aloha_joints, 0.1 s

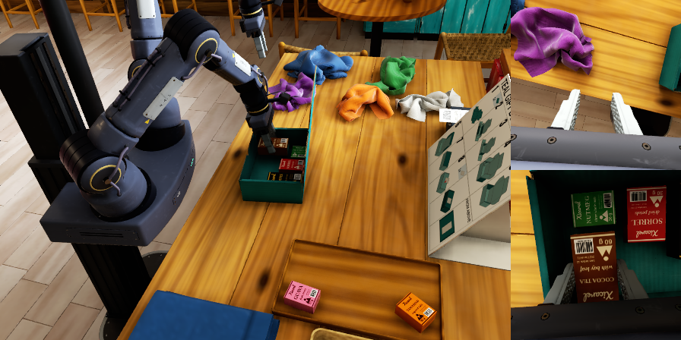R joints -44 65 10 87 -51 46 91, 401 174 57, 26 -1 -97, -4 -100 0, 50. L joints -3 -1 -34 107 -15 56 -26, 353 435 239, 18 0 -98, 0 -100 0, 40. Torso joints 525. Base. Camera 553 -869 808, -16 76 -63, 99 13 -9
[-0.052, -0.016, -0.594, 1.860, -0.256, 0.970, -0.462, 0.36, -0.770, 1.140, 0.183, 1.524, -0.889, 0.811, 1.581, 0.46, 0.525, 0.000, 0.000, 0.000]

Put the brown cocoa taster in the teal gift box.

[-0.052, -0.017, -0.594, 1.861, -0.256, 0.970, -0.462, 0.36, -0.775, 1.191, 0.155, 1.514, -0.905, 0.768, 1.610, 0.59, 0.525, 0.000, 0.000, 0.000]
